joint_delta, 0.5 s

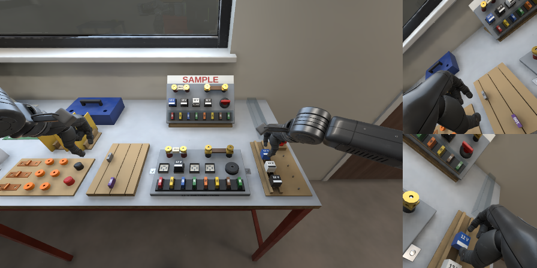R joints 91 58 -94 113 54 -66 64, 506 -239 64, 0 0 -100, 100 0 0, 21, tips 15 22 124, 15 72 125, 6 43 74, -10 40 66, -21 39 60. L joints 95 80 -80 124 71 -73 46, 430 334 159, 0 0 -100, -100 0 0, 19, tips 15 -23 124, 15 -71 126, 6 -43 74, -10 -40 66, -21 -39 59. Torso joints 277. Base. Head 0 40. Camera 103 0 513, 73 0 -68, 0 -100 0

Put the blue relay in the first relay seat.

R482496495497479510512500t500500500i500500500m500500500r500500500l500500500 Lt500500501i500501500m500500500r500500500l500500500 B500500500
